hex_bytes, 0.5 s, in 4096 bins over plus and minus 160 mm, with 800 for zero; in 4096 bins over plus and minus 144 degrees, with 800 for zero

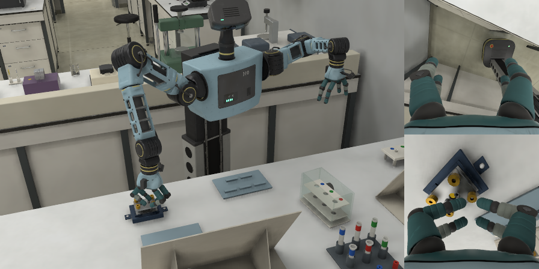R -214 933 1202, -5 99 -12, 93 0 -38, 14, tips 19 -15 109, 19 15 109, -19 15 109, -19 -15 109. L 536 777 1733, 0 100 0, -81 0 -59, 112, tips 19 66 131, 19 -66 131, -19 -66 131, -19 66 131. Base. Camera 988, -2 48 88, 100 4 0

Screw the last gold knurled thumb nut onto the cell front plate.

87C8CB7FF7B28264E4E048008008008008008008008008008008008007FE8047FE800800800000800800800800800800800800800800800800800800800
